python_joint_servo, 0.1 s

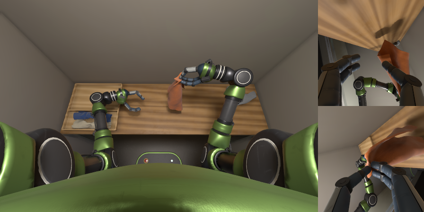R joints 17 1 122 91 -89 128, 478 -113 376, 18 76 -62, -25 -57 -78, 0, tips 0 -8 145, 12 8 146, -12 9 146. L joints 19 -1 86 85 -85 138, 448 117 158, -18 -87 -47, 83 -39 40, 50, tips 0 34 145, 12 -33 147, -12 -33 147. Torso joints 795. Base. Head 0 66. Camera 93 0 918, 41 0 -91, 0 -100 0
right.servo_j([0.297, 0.025, 2.129, 1.588, -1.552, 2.242])
right.gripper.move(0.000)
right.move_thumb(0.000, -0.008, 0.145)
right.move_index(0.012, 0.008, 0.146)
right.move_middle(-0.012, 0.009, 0.146)
left.servo_j([0.324, -0.024, 1.509, 1.475, -1.475, 2.411])
left.gripper.move(0.050)
left.move_thumb(0.000, 0.034, 0.145)
left.move_index(0.012, -0.033, 0.147)
left.move_middle(-0.012, -0.033, 0.147)
torso.move(0.795)
base.move(0.000, 0.000, 0.000)
head.move(0.001, 1.150)

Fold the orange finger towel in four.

right.servo_j([0.282, 0.077, 2.069, 1.651, -1.649, 2.240])
right.move_thumb(0.000, 0.019, 0.128)
right.move_index(0.012, -0.012, 0.135)
right.move_middle(-0.012, -0.011, 0.135)
left.servo_j([0.262, 0.054, 1.423, 1.469, -1.508, 2.484])
head.move(0.002, 1.149)
